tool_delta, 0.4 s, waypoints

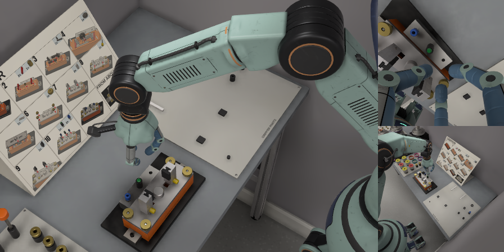R -112 1006 647, -1 100 0, 26 1 97, 26, tips 0 -21 147, 18 10 146, -18 11 147. Base. Camera 1153, 0 81 58, 100 0 0

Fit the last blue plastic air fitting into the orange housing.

R472640499498499521501t500500500i501500500m500500500 B500500500
